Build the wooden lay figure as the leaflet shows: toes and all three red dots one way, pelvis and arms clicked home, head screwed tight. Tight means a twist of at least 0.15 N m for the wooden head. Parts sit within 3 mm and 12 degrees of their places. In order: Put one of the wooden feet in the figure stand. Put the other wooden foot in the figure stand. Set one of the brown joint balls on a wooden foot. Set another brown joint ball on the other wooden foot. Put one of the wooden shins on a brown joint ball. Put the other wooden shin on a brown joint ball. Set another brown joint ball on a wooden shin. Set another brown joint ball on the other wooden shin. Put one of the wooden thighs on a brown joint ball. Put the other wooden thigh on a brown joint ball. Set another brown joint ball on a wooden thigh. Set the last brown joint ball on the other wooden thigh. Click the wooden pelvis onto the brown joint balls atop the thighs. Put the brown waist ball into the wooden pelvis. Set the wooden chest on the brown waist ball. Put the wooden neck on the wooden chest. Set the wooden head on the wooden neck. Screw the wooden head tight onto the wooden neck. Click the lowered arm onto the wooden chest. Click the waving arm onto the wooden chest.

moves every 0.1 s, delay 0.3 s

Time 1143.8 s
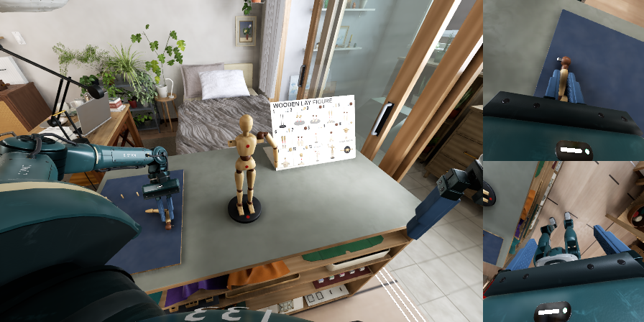C538 R567555276499600500586500449110e622534237 L438638344520576438405500469015e403555320 E531538

L511466504497489503500
L515471506495485504500
L517479507493483504500
L518484508492482504500
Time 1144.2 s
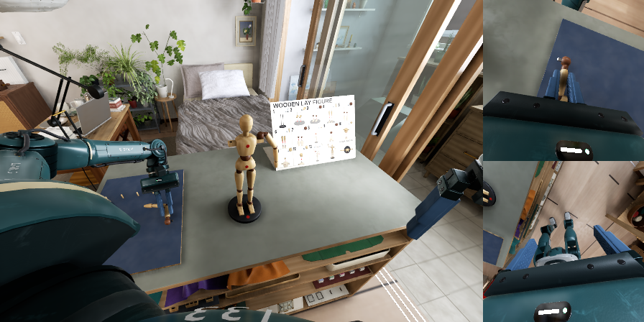C538 R567555276499600500586500449110e622534237 L439629345520576439406499467015e400552319 E531538

L518485508492482504500
L518485508492483504500
L518485508491483505500
L517484508490484505500
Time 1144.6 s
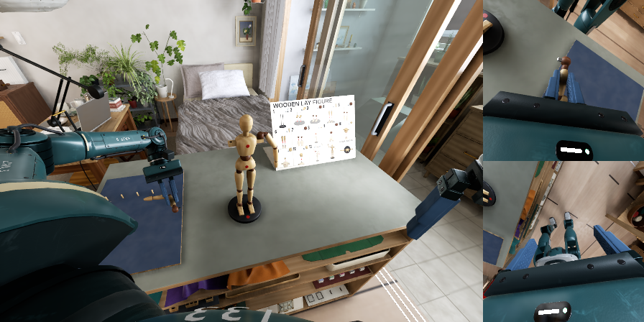C538 R567555276499600500586500449110e622534237 L446619348531572438417489446015e400550319 E531538

L517483508490484504500e505498505
L517482507489484504500e505496505
L517482507489484504500
L516481508488485504500
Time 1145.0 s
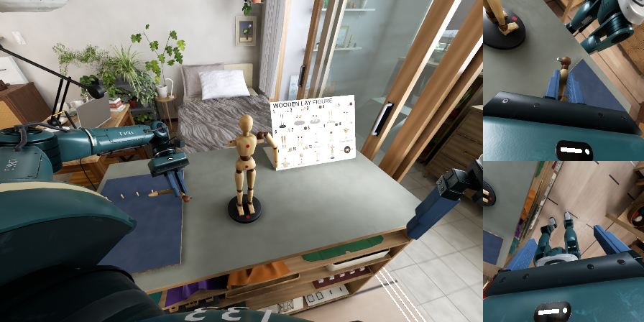C538 R567555276499600500586500449110e622534237 L454613351541567438434475430015e403551321 E531538

L516481508487486504500
L516480508487486504500
L516479507487487504500
L515478507486487504500
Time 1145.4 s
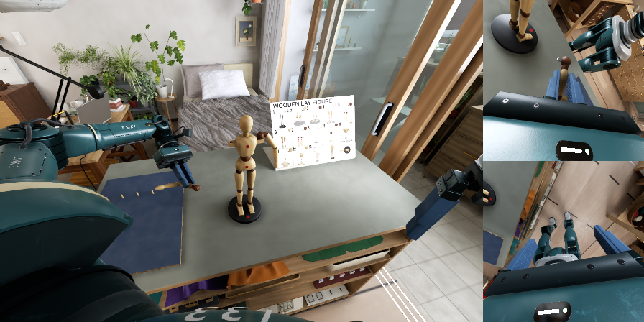C538 R567556276499600500586500449110e622534237 L461605354551559438453459422015e405550323 E531538

L514478507485487503500
L513477507485488503500
L513477507484489504500
L513476507484490504500
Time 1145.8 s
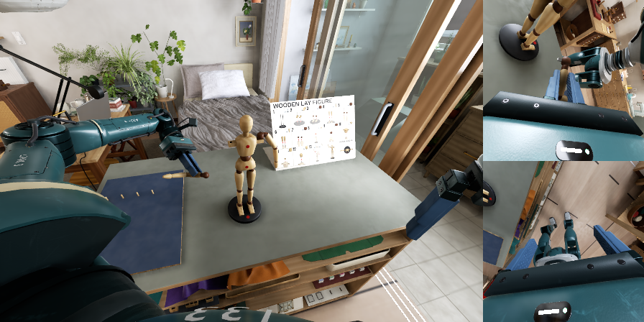C538 R567556276499600500586500449110e622534237 L467596358560550438471441424015e407550324 E531538

L513476507483491503500
L511475507483491503500
L510475506483492504500
L510474506482493504500
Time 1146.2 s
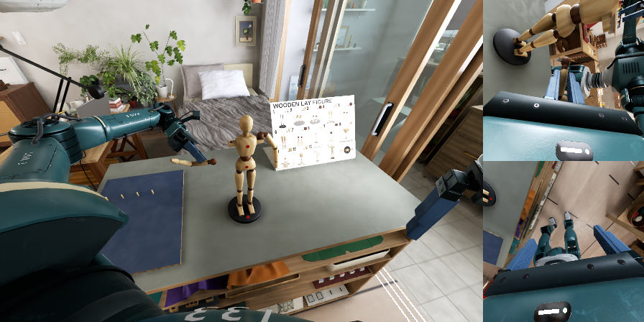C538 R567556276499600500586500449110e622534237 L473586361568540438487424437015e409549326 E531538

L510473506482493503500
L508473506482494503500
L507473505482495503500
L508473504481496503500e504494502
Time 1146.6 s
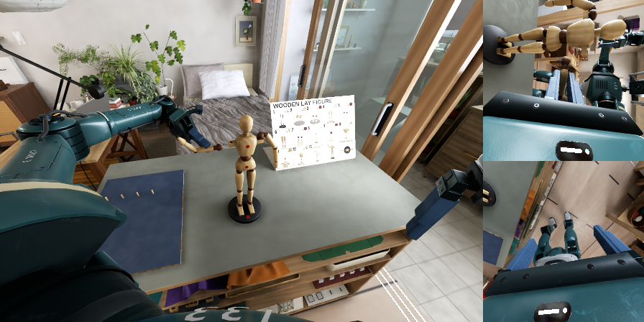C538 R567556276499600500586500449110e622534237 L478575363573528438498410457015e412549328 E531538

L508475500481497503500
L508481489484498503500
L508490478489498502500
L507498475494499501500
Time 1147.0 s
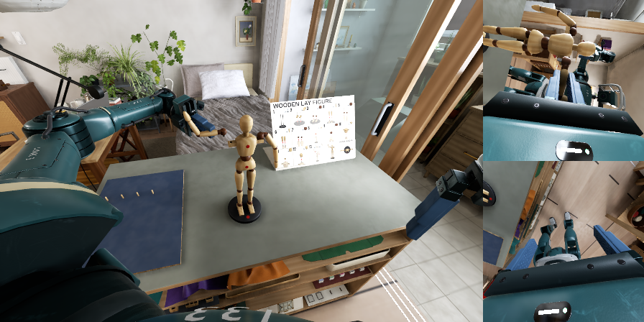C538 R567556276499600500586500449110e622534237 L481564366577514438505402483015e414547329 E531538

L505502478
L503503487
hold
hold
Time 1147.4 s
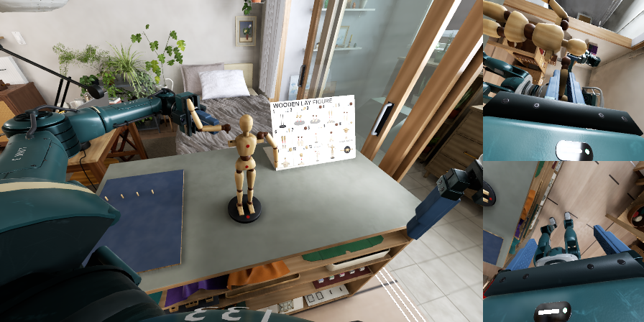C538 R567555276499600500586500449110e622534237 L484559358578506438508400501015e408546326 E531538

hold
hold
hold
L501501500
L503503500
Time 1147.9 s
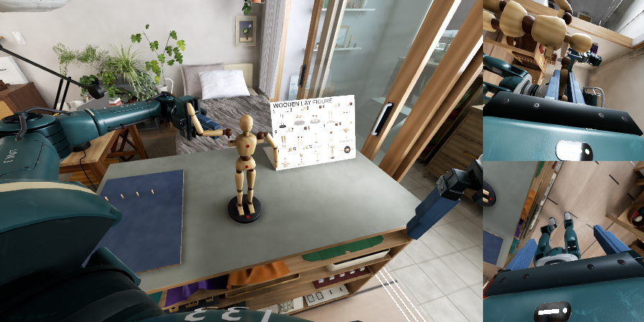C538 R567555276499600500586500449110e622534237 L485559355578506438508400501015e406546324 E531538

L504504501
L503505501
L502504500
L501504500
L500504500
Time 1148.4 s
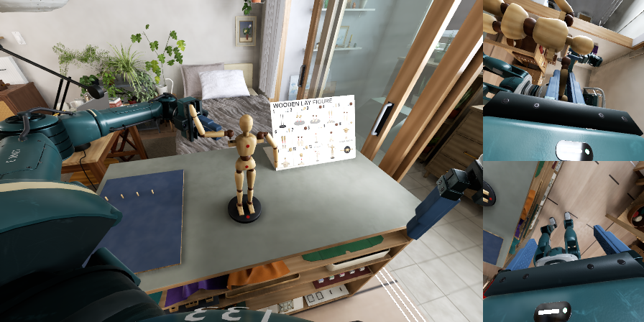C538 R567555276499600500586500449110e622534237 L486560355578506438508400501015e407546325 E531538

L500504500
L500504500
L500504500
L500504500
